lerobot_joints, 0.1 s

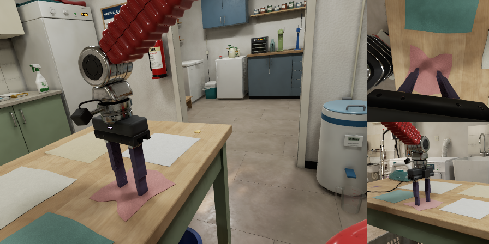R joints -48 32 91 0 57 -78, 422 452 874, 0 0 -100, 81 59 0, 58. Camera -51 454 1163, 91 -28 -32, -33 -94 -11
{"j1.pos": -48.3, "j2.pos": 32.2, "j3.pos": 91.1, "j4.pos": 0.2, "j5.pos": 56.6, "j6.pos": -77.6, "grip.pos": 46}

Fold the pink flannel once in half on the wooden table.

{"j1.pos": -48.5, "j2.pos": 32.7, "j3.pos": 90.9, "j4.pos": -0.3, "j5.pos": 56.6, "j6.pos": -77.2, "grip.pos": 42}
